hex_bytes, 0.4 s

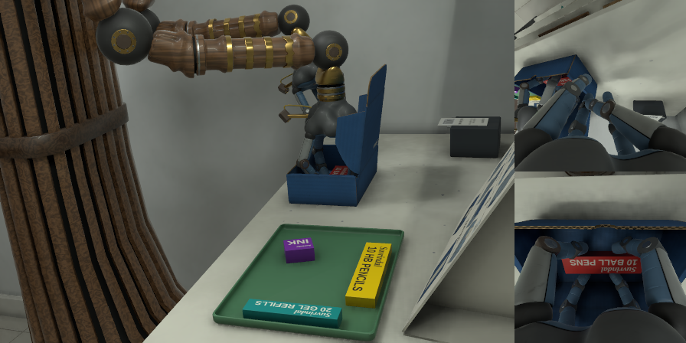R 135 432 1253, 0 100 0, 91 0 41, 67, tips 0 -44 178, 43 -1 178, -1 42 178, -43 0 178. L 158 353 1447, 26 88 -40, -4 42 91, 0, tips 0 -27 161, 32 -5 189, -1 -35 190, -24 -3 188. Base. Camera 1254, -3 30 95, 100 9 0

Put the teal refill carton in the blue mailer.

8017F5717800800800A198007E980D82480D81080B82480D7EA80280D800800800800800800FFF800800800800800800800800800800800800800800800
